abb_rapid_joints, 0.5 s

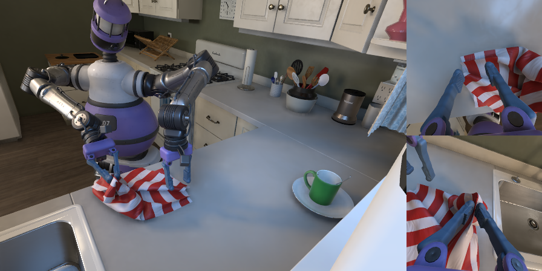R joints 103 -20 -114 50 70 -21 -126, 625 285 1028, 61 66 -45, 74 -68 0, 3. L joints -47 137 28 74 121 -70 56, 571 468 1002, 9 10 -99, 70 -71 0, 44. Torso joints 189. Camera 1100 587 1471, -87 -9 -49, -14 99 7
T_ROB_R: MoveAbsJ [102.7,-20.1,-114.0,50.4,70.1,-20.9,-126.3], vmax, fine, tool0;
T_ROB_R: g_MoveTo 3.2;
T_ROB_L: MoveAbsJ [-46.6,136.7,28.3,74.3,121.3,-70.2,55.6], vmax, fine, tool0;
T_ROB_L: g_MoveTo 44.2;
Set_torso [188.6];

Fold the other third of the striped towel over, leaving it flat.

T_ROB_R: MoveAbsJ [102.7,-20.1,-113.9,50.4,70.2,-20.9,-126.3], vmax, fine, tool0;
T_ROB_R: g_MoveTo 5.7;
T_ROB_L: MoveAbsJ [-48.8,136.0,27.7,76.4,119.9,-66.5,57.1], vmax, fine, tool0;
